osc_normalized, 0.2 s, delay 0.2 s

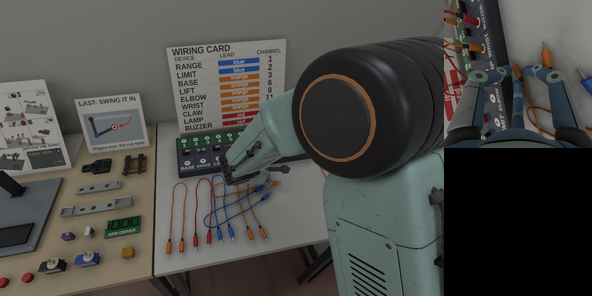R 484 -33 21, 45 -53 -72, -45 57 -69, 24, tips 0 -20 147, 17 10 146, -17 10 147. Base. Camera 63 195 598, 68 -13 -72, -19 -98 0

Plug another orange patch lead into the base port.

[-0.002, 0.000, 0.001, 0.000, 0.000, 0.000, 0.66, 0.000, 0.000, 0.000, 0.000, 0.000, 0.000, 0.000, 0.000, 0.000, 0.000, 0.000, 0.000]
